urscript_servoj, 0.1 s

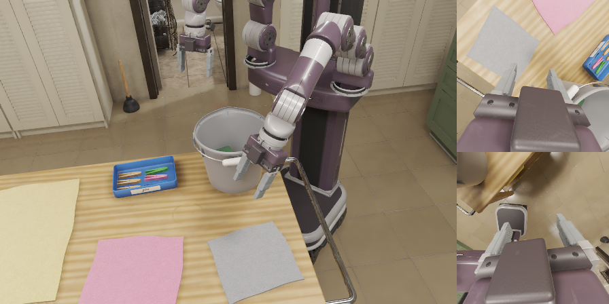R joints 11 -3 8 119 2 48 -28, 374 -243 1045, 15 0 -99, 26 -96 4, 94. L joints 6 48 0 66 22 44 -28, 673 193 979, 41 -22 -88, -20 -97 14, 64. Torso joints 647. Camera 1236 605 1658, -59 -50 -63, -61 79 -5
servoj([0.1942, -0.0558, 0.1314, 2.0717, 0.0420, 0.8456, -0.4871]) # right
rq_move(0) # right
servoj([0.0997, 0.8444, -0.0068, 1.1524, 0.3768, 0.7699, -0.4897]) # left
rq_move(81) # left
set_torso([0.647])

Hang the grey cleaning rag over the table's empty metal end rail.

servoj([0.1934, -0.0553, 0.1313, 2.0712, 0.0406, 0.8464, -0.4854]) # right
servoj([0.1655, 0.9490, 0.0220, 1.0752, 0.4966, 0.7244, -0.7846]) # left
